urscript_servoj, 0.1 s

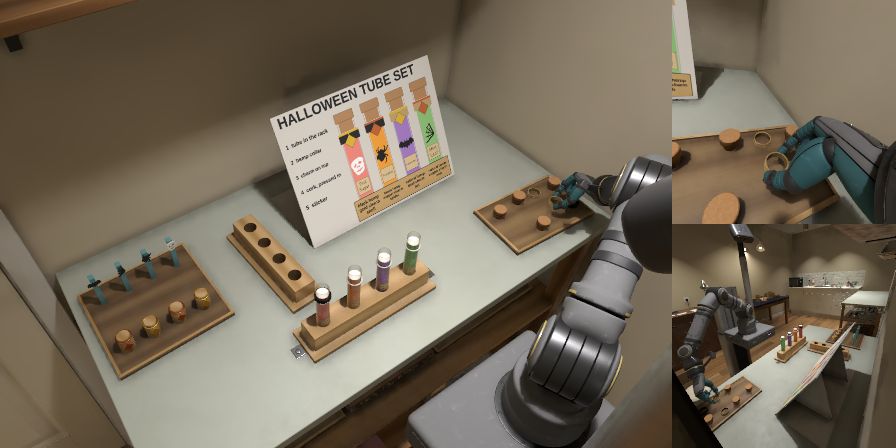R joints 67 51 -1 84 73 38 -67, 384 -445 44, 37 33 -87, 67 -75 0, 15, tips 13 19 104, 13 57 106, 5 36 56. Torso joints 593. Base. Camera -69 493 960, 55 -39 -74, -57 -82 0
servoj([1.1689, 0.8856, -0.0256, 1.4587, 1.2730, 0.6691, -1.1669])
rq_move(206)
set_thumb([0.013, 0.019, 0.104])
set_index([0.013, 0.057, 0.106])
set_middle([0.005, 0.036, 0.056])
set_torso([0.593])
set_base([0.000, 0.000, 0.0000])

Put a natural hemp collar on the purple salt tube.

servoj([1.1443, 0.7387, -0.0270, 1.5743, 1.1827, 0.7728, -1.1755])
rq_move(255)
set_thumb([0.013, 0.027, 0.103])
set_index([0.014, 0.049, 0.104])
set_middle([0.005, 0.036, 0.054])
set_base([0.000, 0.000, 0.0001])
